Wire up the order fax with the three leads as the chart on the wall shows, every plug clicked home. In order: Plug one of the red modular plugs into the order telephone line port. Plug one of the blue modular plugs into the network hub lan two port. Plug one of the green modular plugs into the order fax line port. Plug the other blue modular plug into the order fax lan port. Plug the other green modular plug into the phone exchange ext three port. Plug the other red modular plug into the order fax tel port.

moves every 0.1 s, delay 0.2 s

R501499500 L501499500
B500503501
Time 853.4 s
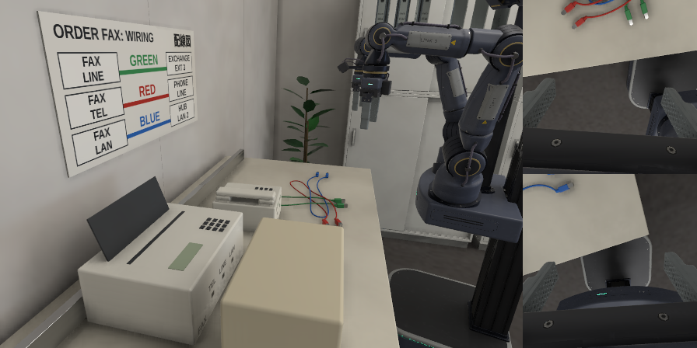C520 R596555592500600500547500588110e674499602 L576550489500600500546500589110e653497477

B499511505
B497523509
R501499498 L501500498 B495535514
B494545518
B493554522
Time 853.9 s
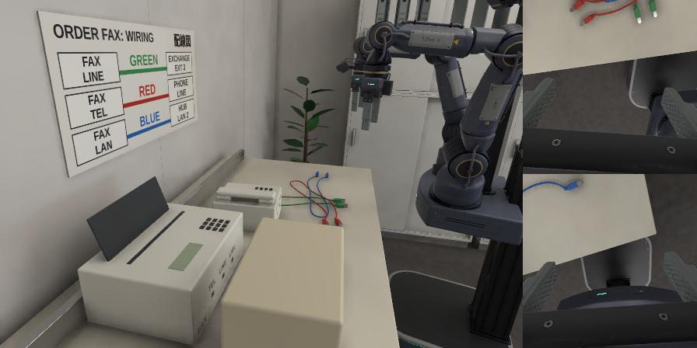C520 R592555583500600500545500590110e669499594 L575550479500600499544500590110e652497469

B492560524
B490565527
B490569528
B490569528
R501500501 B491567527
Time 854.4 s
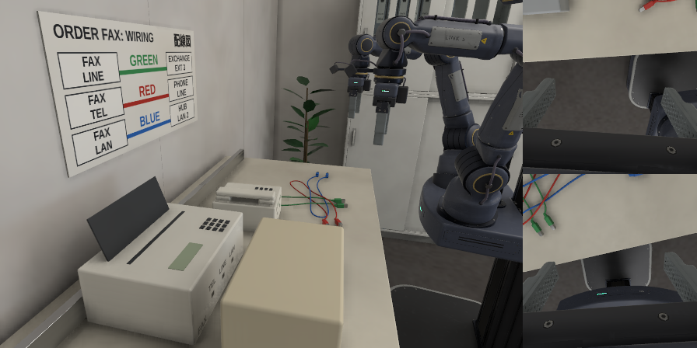C520 R579555543500600500536500593110e655499561 L571550438500600500536500593110e649497435

B491564526
B492559524
B493551521
B494542518
B495532513
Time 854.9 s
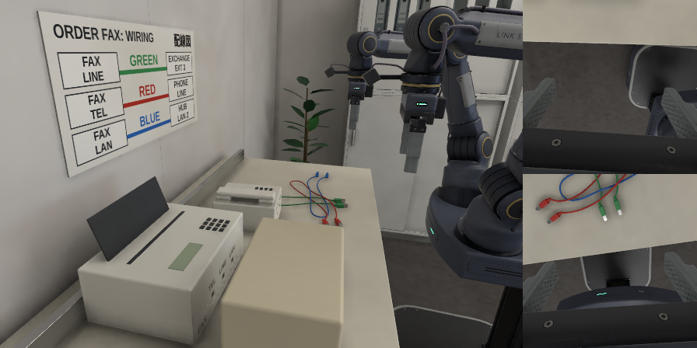C520 R569555502500600500528500596110e644499528 L570550397500600500528500596110e648497401

B497519508
B499508503
hold
hold
hold
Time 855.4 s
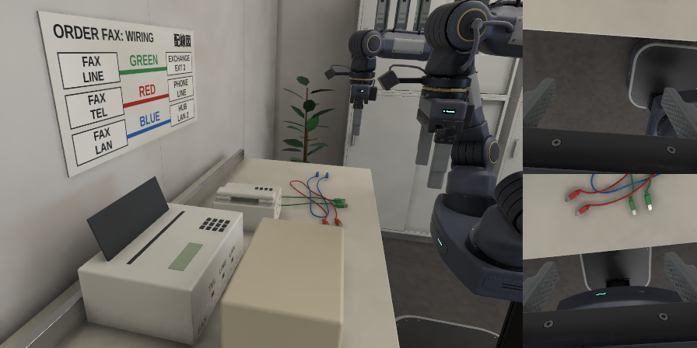C520 R567555491500600500526500597110e641499518 L571550386500600500525500597110e649497391

hold
hold
hold
R501501500500498500500
R500503499500496500495
R498508499500491500500
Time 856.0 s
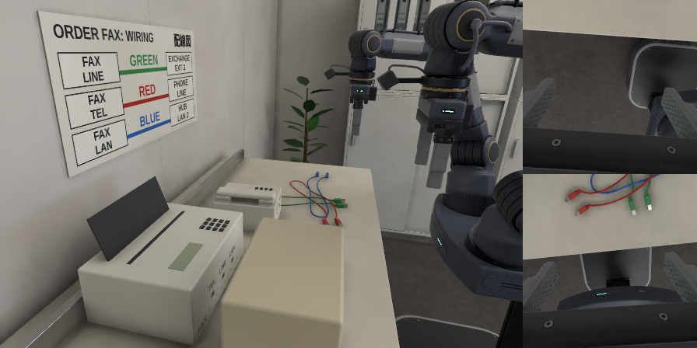C520 R567555491500600500525500597110e641499518 L571550386500600500525500597110e649497391

R496511498500487500489
R495514497500484500500
R494516495500482500484
R494518495500481500500
R494518495500481501478
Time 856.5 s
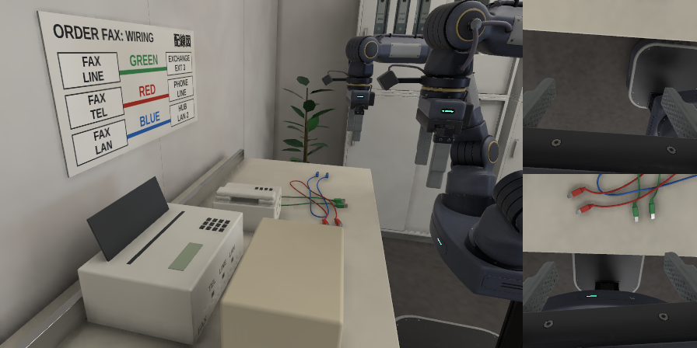C520 R565560489501600500505500600110e637500517 L571550386500600500525500597110e649497391

R495517495499481501500
R495517495499481500481
R495517495500481500500
R494517495500481500494
R495517495500480500500
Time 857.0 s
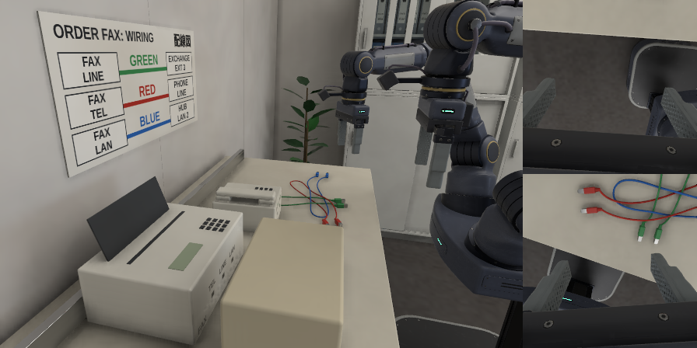C520 R562570486501600500471500596083e632503517 L571550386500600500525500597110e649497391

R495516495500481501495
R495517495500481501500
R494517494500481500494
R494517494500481500500
R494516495499481500495
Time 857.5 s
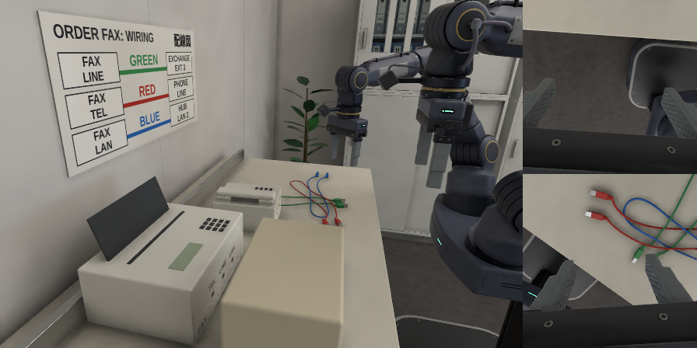C520 R558579483500600500440500580066e627506517 L571550386500600500525500597110e649497391

R495516496499481500500
R495516496500481501494
R494516495500481501500
R494516494500481500495
R494516495500481500500
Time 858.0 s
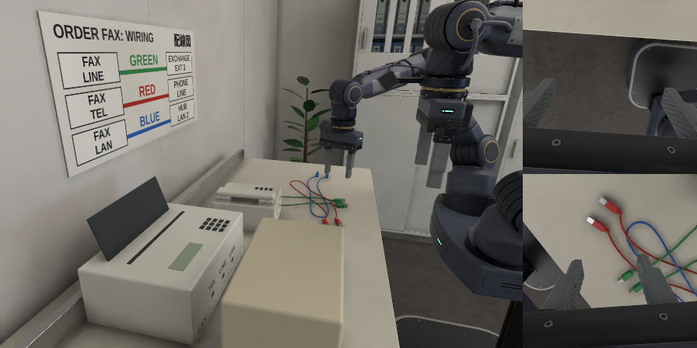C520 R555588480500600500417500555055e621510516 L571550386500600500525500597110e649497391

R494517496500480500494
R495517496500480500500
R495517495499481501495
R495517495500481501500
R495517495500481500494
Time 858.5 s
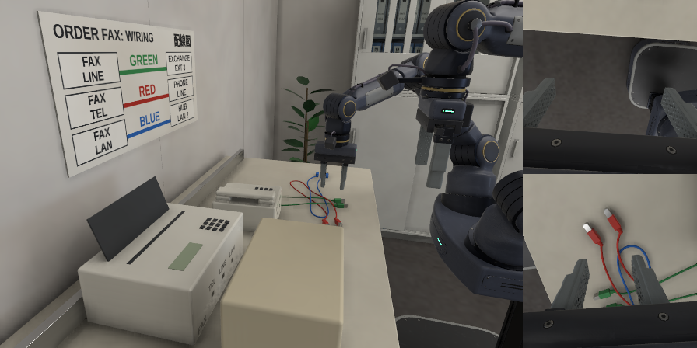C520 R551597477501600500403501523039e615516516 L571550386500600500525500597110e649497391

R495517495500481500500
R494517496499482500497
R496518497500485500500
R497519498500489501500
R500518499500494501500
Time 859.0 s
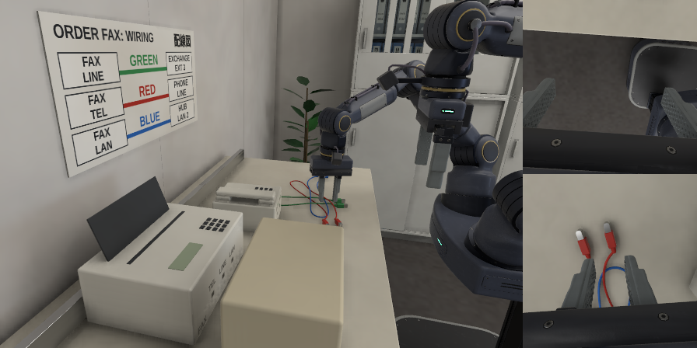C520 R548606475501600500400501490030e609522515 L571550386500600500525500597110e649497391

R501517500
R501513500
R501507501
R501503501
hold
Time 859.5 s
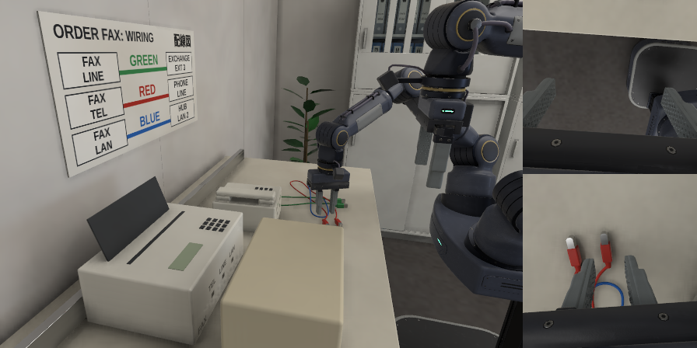C520 R547615474500600500402500483030e607525514 L571550386500600500525500597110e649497391

hold
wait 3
R502498501
hold
hold
hold
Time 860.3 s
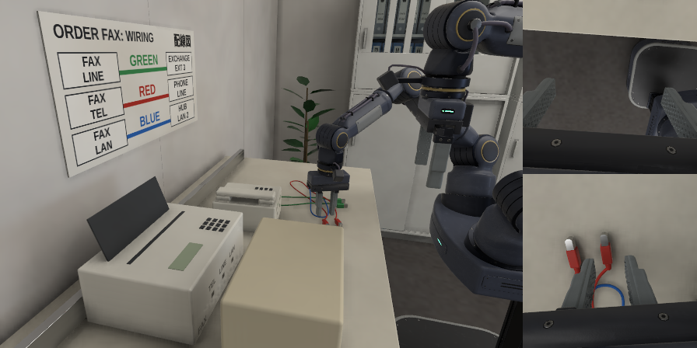C520 R548615474500600500401500483030e607525515 L571550386500600500525500597110e649497391

R501501500
R501503500500499500500
R500507500500497500500
R500509500500496500500
R500510500
R500509500
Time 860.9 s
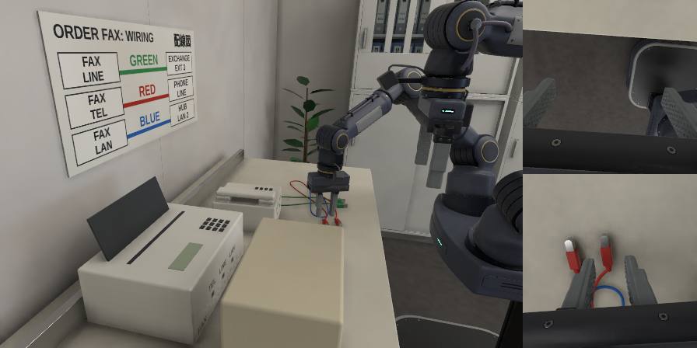C520 R548617474500600501402500480030e606526514 L571550386500600500525500597110e649497391

R500508501
R500506501
R501503501
hold
R501500501
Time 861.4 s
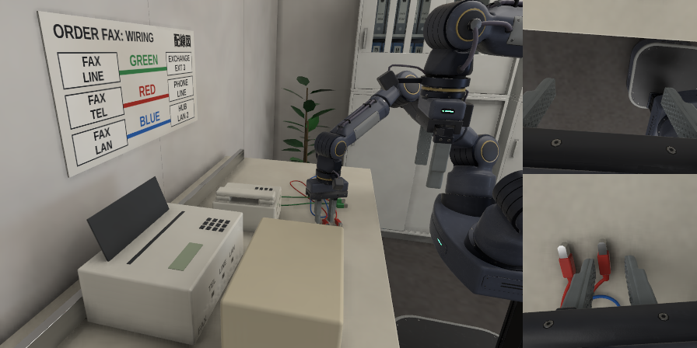C520 R547621474500600501402500479030e605528514 L571550386500600500525500597110e649497391

R500500500
R499500500
R498498500
R498497500
R498496500
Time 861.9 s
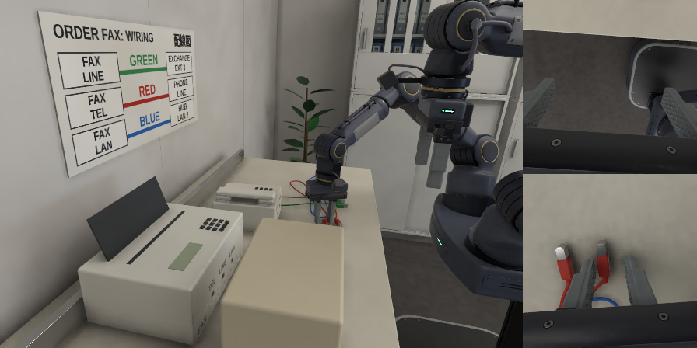C520 R547622474500600501402500479030e605528514 L571550386500600500525500597110e649497391

R498496500
R497497500499499500500
R497498499
R497498500
R498498499
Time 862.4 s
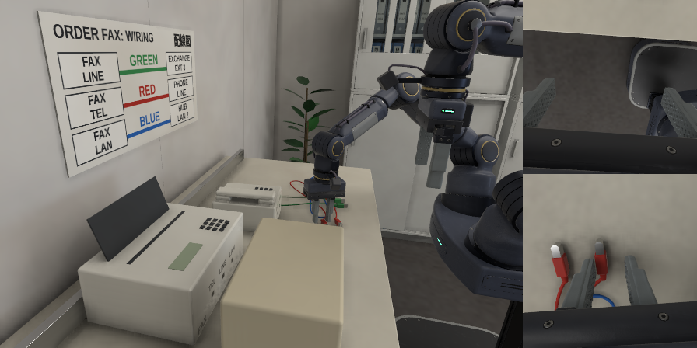C520 R545620474500600500402500478030e604529514 L571550386500600500525500597110e649497391

R498498500
R499499500
R499499500
hold
R501499500
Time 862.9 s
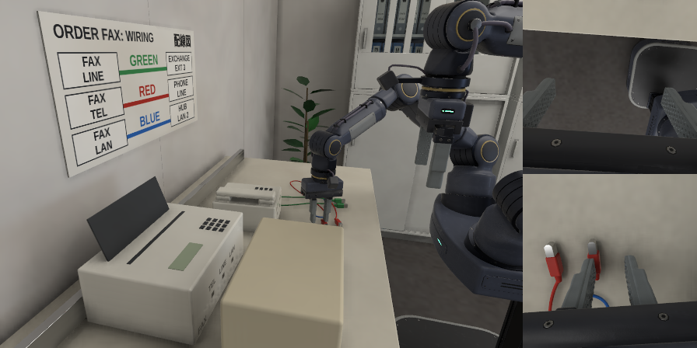C520 R543620473500600500402500478030e603530513 L571550386500600500525500597110e649497391

hold
hold
R502499500
R503499499
R505499497
R507499495500501500496
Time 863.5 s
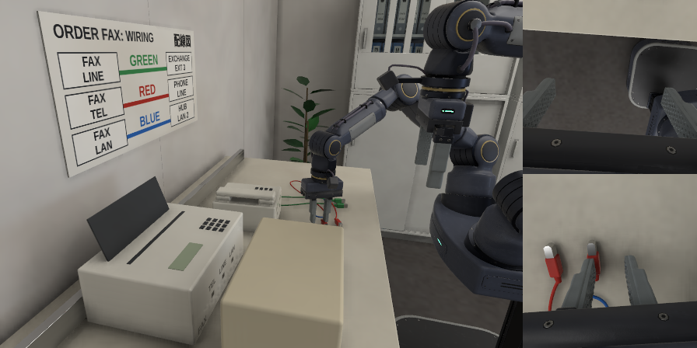C520 R544620473500600500402500478030e604530513 L571550386500600500525500597110e649497391

R510498493
R511498493500501500494
R511499493
R509501494
R506504496
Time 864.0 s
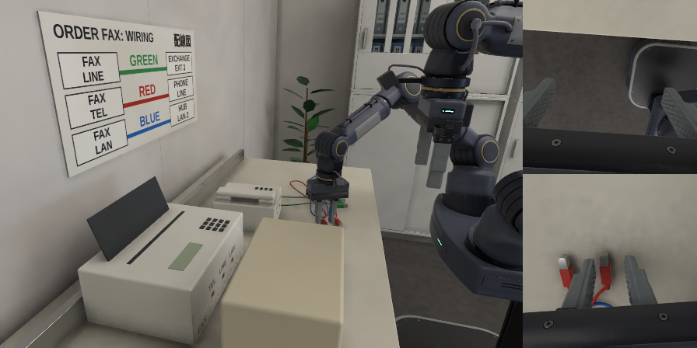C520 R548620469500600500402500480024e605528512 L571550386500600500525500597110e649497391

R503506499
R501507500
R501506500
R501504500
R501502501
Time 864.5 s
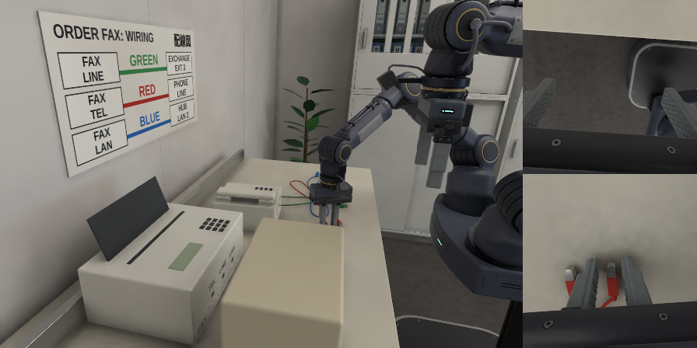C520 R549623468500600500402500480024e605528511 L571550386500600500525500597110e649497391

R501501501
hold
R501499500500500500494
hold
hold
hold
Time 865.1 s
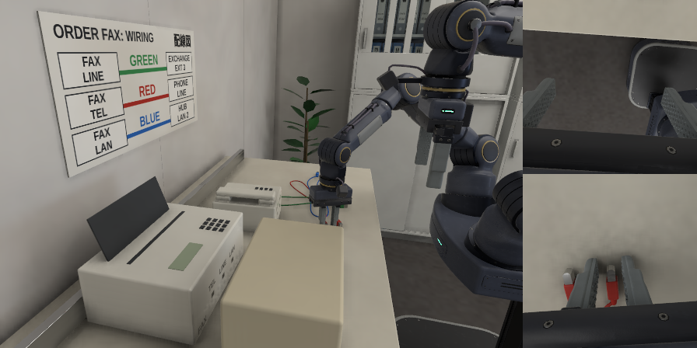C520 R549623468501600500402501480024e604529511 L571550386500600500525500597110e649497391

R501499501500500501494
hold
R501499501500500500496
hold
R501500500500500500497
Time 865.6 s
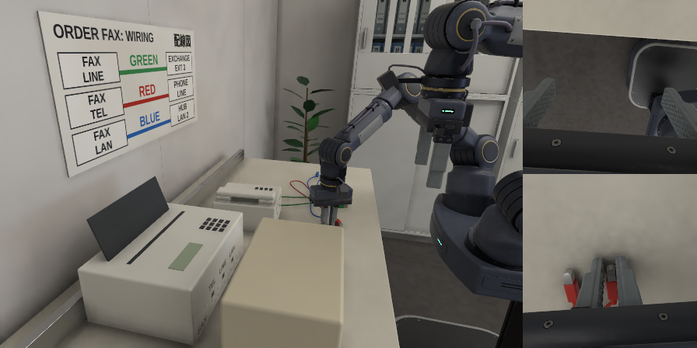C520 R549623468500600500402500480008e605529511 L571550386500600500525500597110e649497391

hold
hold
hold
R501498501500502500500 L501500504501500500500
R500495502500504500500 L500502507502499501495
R498490503500508500500 L498506514504499502500
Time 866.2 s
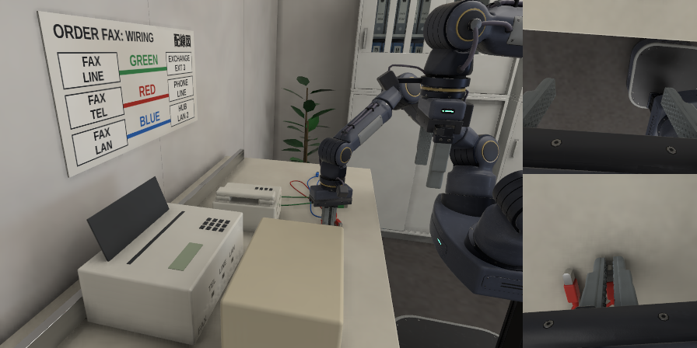C520 R549623468500600500402500480007e605529510 L571550386500600500525500597110e649497391

R496487503500512500500 L497508520505499502489
R495486504499516499500 L496511526507498502500
R494487506499517497500 L495513528508498503484
R495489506498518496500 L494514528509498503500
R496492506497518495500 L494514529509498503478
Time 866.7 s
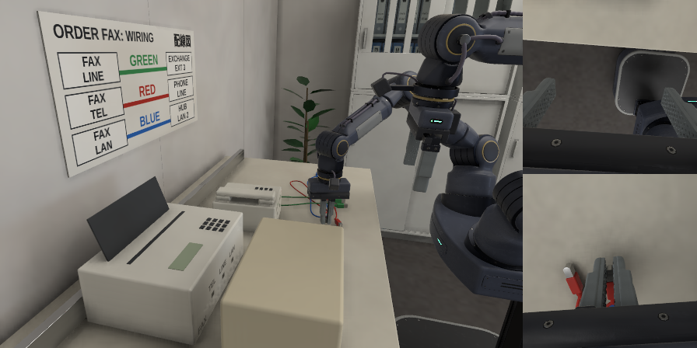C520 R547618470502600499400502502007e605528510 L569556396497599510522491597110e649497391

R496495506497517494500 L495513529509498503500
R495495506497517493500 L495513529509498504494
R496495506497517493500 L495513528509497504500
R496494506497518494500 L495513529509497503495
R496494506497518494500 L495513530509498503500
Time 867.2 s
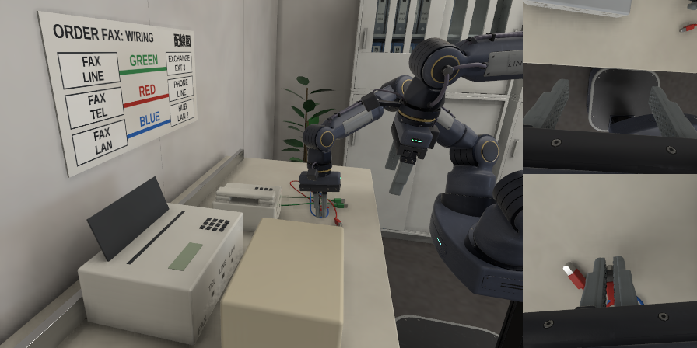C520 R544615472512599492406514533007e603531512 L565563411490596525519477595083e649497391

R495494506497518494500 L495513530509498503494
R495495506497517494500 L495514530508498503500
R495494506496517494500 L496514531508498503495
R496494505496517494500 L495513530509498504500
R496494505496518493500 L495513530509498504494
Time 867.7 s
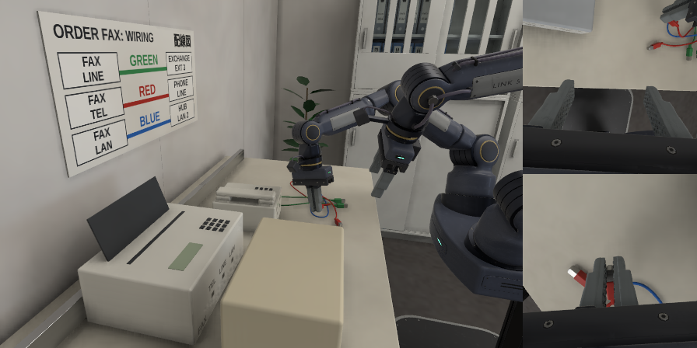C520 R541612475518597482423526559007e600535515 L562571426485591539517464592067e646497391

R496495505496518494500 L494513530509498503500
R496496505495517495500 L495512529509498503495
R497496506494517496500 L495512529509497503500
R499497506492517498500 L495513529509497503494
R500498507492517498500 L495513530509498503500
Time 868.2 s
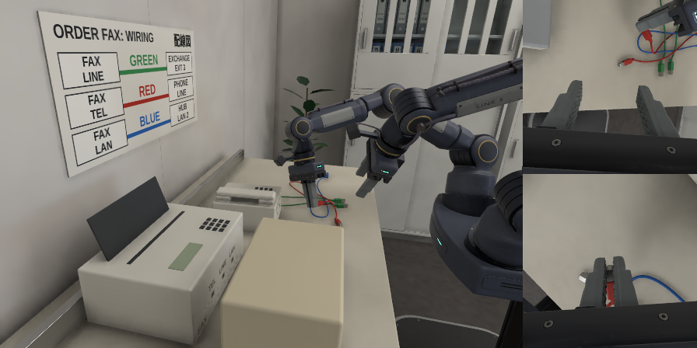C520 R538610477520593468448538576007e599537519 L559578441478583552516450585056e641497392

R501498507491517498500 L496513530508498504495
R500498507491517498500 L495513529508498504500
R499497508491518499500 L495513529509498503495
R499497507492517498500 L495513528509498503500
R499496508492517498500 L495513529509498504494
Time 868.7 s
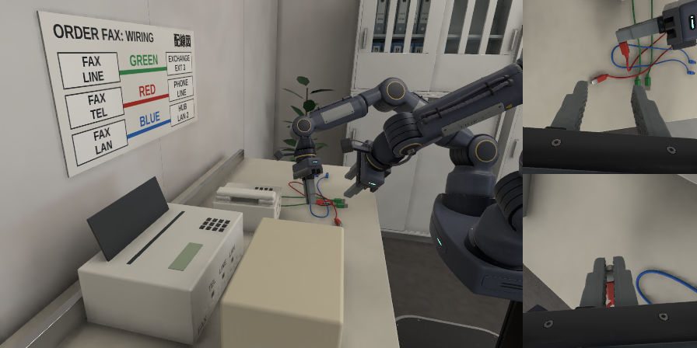C520 R538609481510586450474551582007e603533531 L555585456472573563516439578040e632498393

R499497508491517498500 L494513528509497504500
R499497508491517499500 L494512526508498503500
R499497507492517498500 L495511520505499501500
R499496507492516498500 L495509514502499501500
R499497507492515499500 L496508512
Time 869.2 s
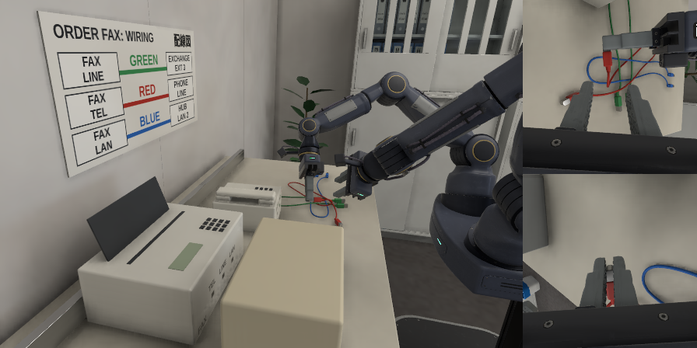C520 R536608485496577437501564577007e608529540 L552592469467562571516430569034e618502394

R500498506494513499500 L496508512
R500499504496509499500 L495508513
R500499503497505499500 L494509512
R500499502498503500500 L494509512
L495509512
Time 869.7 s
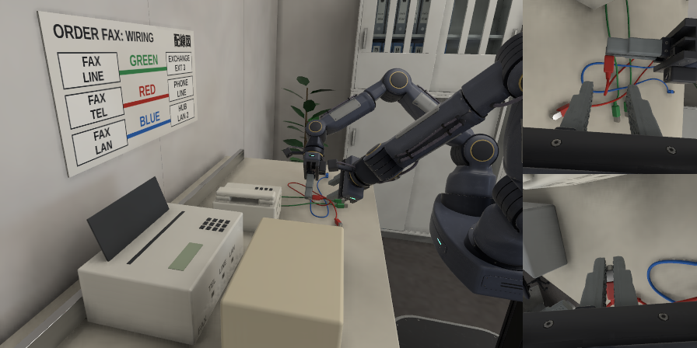C520 R536608487484571431517571569007e611528546 L549597476466562571516429569034e610506395

L496509511
L496508509
L498505506
L499502503
hold
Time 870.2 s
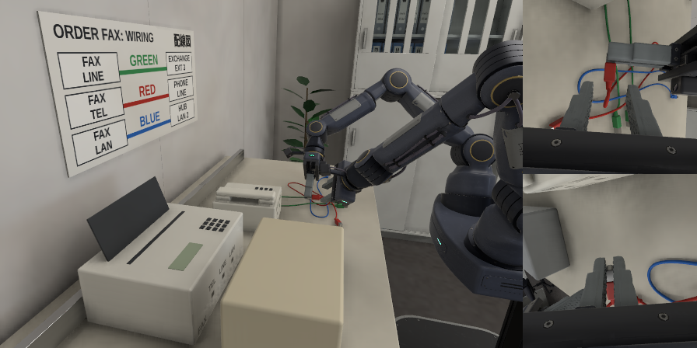C520 R536607487483570431517571568007e612527546 L546601480466562571516430569034e602510396

L501500501
hold
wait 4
L502499500
hold
hold
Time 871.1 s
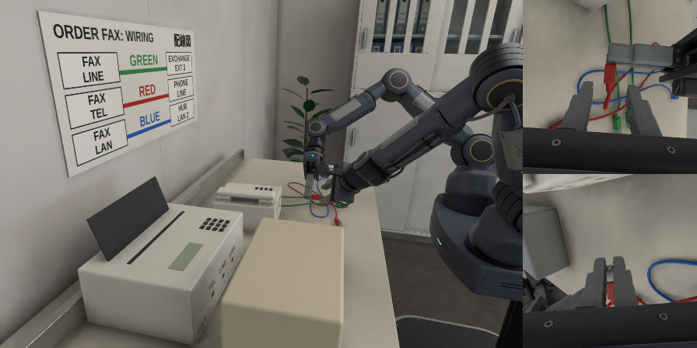C520 R536608487483570431517571568007e612527546 L546602481466562571516430569034e602510396

L501499500
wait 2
L500500501
L500501502
R501499500 L499503504
L499504505500500500497
L498505506
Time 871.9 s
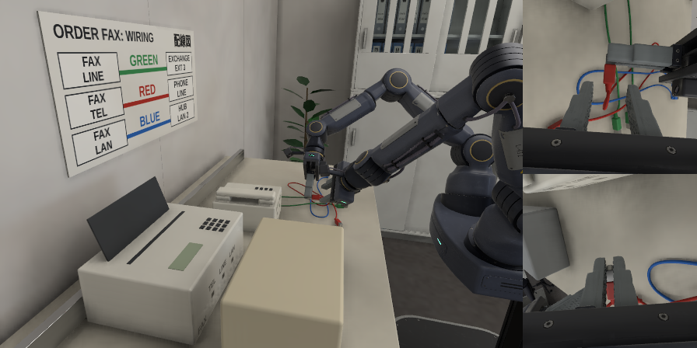C520 R536608487483570431517571568007e612527546 L546602481466562571516430569034e601511396

L497506507500500500495
L496506508
L497506508
L498505508
L498505506
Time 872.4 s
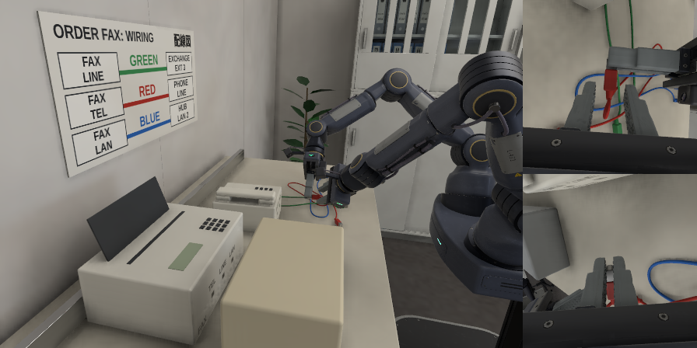C520 R536607487483570431517571568007e612527546 L544605485466562571516430569029e595515396

L498504506
L499504505500500500497e494503506
Le497499508
L501501502
hold
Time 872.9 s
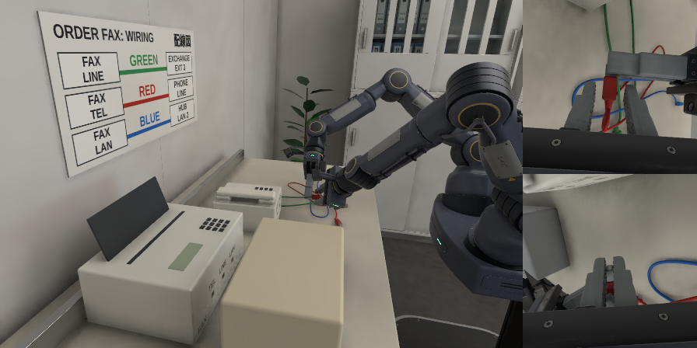C520 R536607487483570431517571568007e612527546 L543608488466562571516429569029e592518397

hold
L501499500
L501499500500500500474
hold
hold
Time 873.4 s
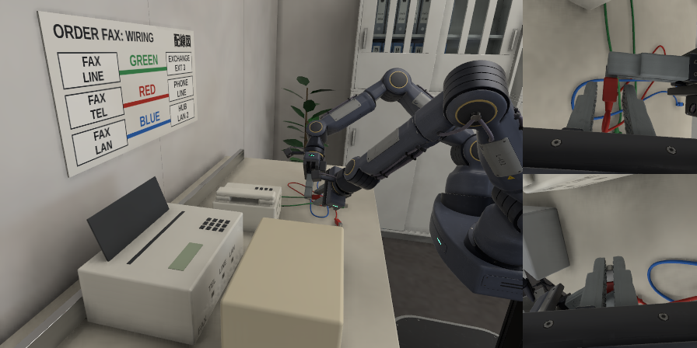C520 R536607487483570431517571568007e612527546 L543608488466562571516429569019e592518398

hold
hold
hold
R501499500500500500521
hold
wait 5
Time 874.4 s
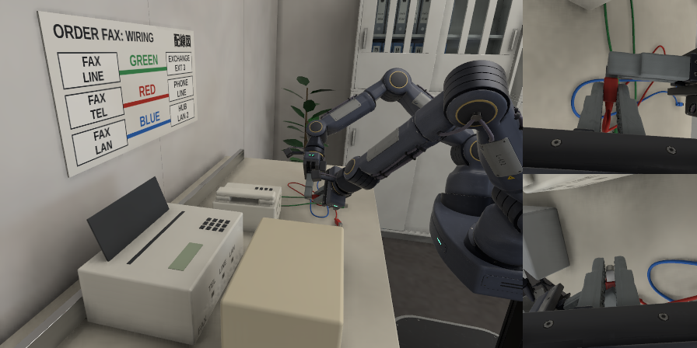C520 R536607487483570431517571568024e612527546 L543608488466562571516429569013e592518398

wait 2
R500498501
R500496504
R499493506
R498491509
R497489511
